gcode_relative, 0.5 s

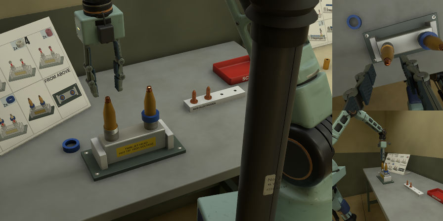R 466 288 234, -1 0 -100, 22 -98 0, 48. Base. Camera -476 335 775, 82 -17 -55, -21 -98 -2

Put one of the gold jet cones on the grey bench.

G91 G1 X-1.9 Y-0.9 Z-41.2
